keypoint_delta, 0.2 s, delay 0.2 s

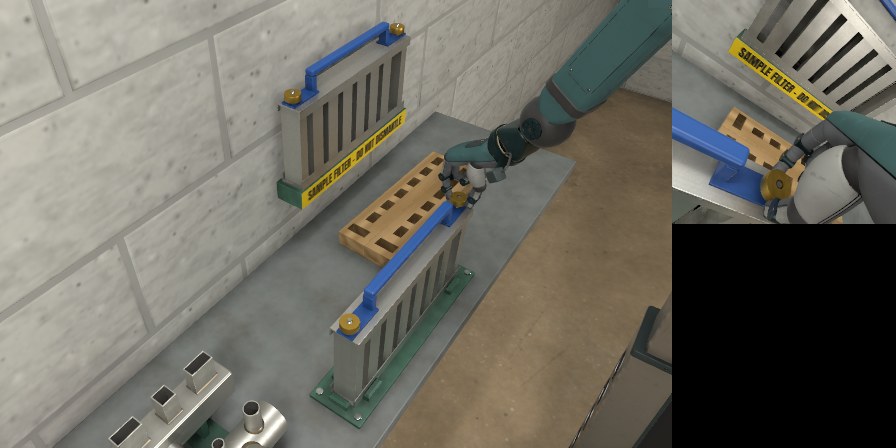R 221 644 780, 0 100 0, -62 0 79, 11, tips 10 29 124, 19 65 125, 6 44 70. Base. Camera 844, 0 67 74, 100 0 0

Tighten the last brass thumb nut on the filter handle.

R501500500502500496497500503t505496500i496504500m500500500
